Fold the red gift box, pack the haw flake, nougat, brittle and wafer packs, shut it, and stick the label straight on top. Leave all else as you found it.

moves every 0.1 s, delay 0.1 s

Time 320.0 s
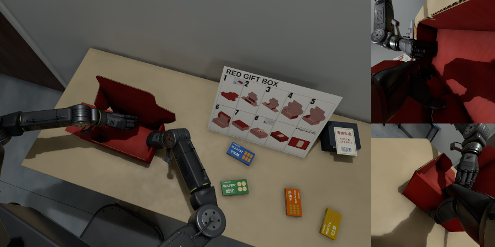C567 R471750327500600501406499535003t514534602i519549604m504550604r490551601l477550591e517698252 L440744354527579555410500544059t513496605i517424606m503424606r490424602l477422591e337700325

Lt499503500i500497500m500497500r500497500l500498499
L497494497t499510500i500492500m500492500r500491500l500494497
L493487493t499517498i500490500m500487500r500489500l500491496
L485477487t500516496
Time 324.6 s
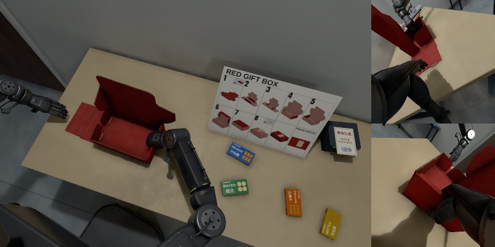C567 R471750327500600501406499535003t514533602i519549604m504550604r490551601l477550591e517698252 L354750364495600501402495518081t513531589i517390589m503390591r489389588l474395571e306680307

R502509498500500502500 L502507499l500499499
R502509498500500503500 L503507499
R502509498500500503500 L503507499
R502509498501500503500 L503508499
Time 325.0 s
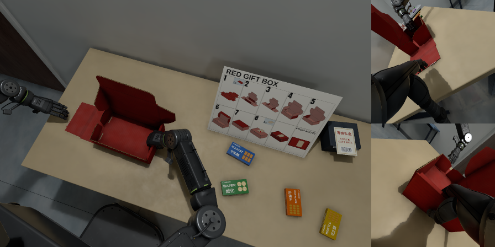C567 R471750327496600502406496535003t514534602i519549604m504550604r490551601l477550591e517699251 L354752364495600501402495518081t513531589i517390589m503389591r489389588l474395569e307681308

R502509498501500503500 L503508498
L502507498
R502509498500501502500 L502505498
hold
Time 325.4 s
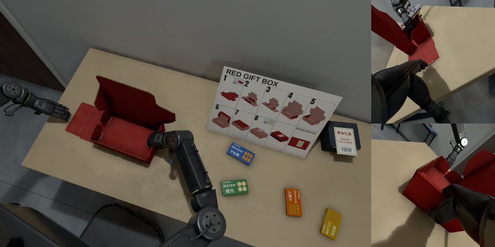C567 R471750327493600503406492535003t514534602i519549605m504550604r490551601l477551592e517700250 L355755363495600501402495518081t513531589i517390589m503389591r489389588l474395569e307682308

hold
hold
L501499500
hold
hold
L501499500
hold
L501499500
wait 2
